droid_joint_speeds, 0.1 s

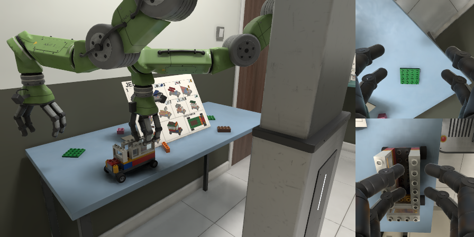R joints -55 -11 47 55 33 -110 -90, 321 127 112, 3 -2 -100, -100 -2 -3, 25, tips 19 -21 146, 18 21 146, -18 21 147, -18 -21 146. L joints 23 10 31 55 40 -117 -120, 520 380 150, 1 0 -100, 73 69 0, 80, tips 18 48 147, 18 -47 147, -18 -48 147, -18 48 147. Torso joints 840. Base. Camera -265 538 413, 69 -66 -31, -69 -72 0

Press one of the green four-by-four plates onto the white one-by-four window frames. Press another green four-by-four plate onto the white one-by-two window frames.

[0.00, -0.02, 0.04, 0.02, 0.03, -0.05, 0.02, 0.80, 0.000, 0.000, 0.000, 0.000, 0.000, 0.000, 0.000, 0.000, 0.000, 0.000, 0.000, 0.000, 0.00, 0.00, 0.00, 0.00, 0.00, 0.00, 0.00, 0.37, 0.000, 0.000, 0.000, 0.000, 0.000, 0.000, 0.000, 0.000, 0.000, 0.000, 0.000, 0.000, 0.000, 0.000, 0.000, 0.00]
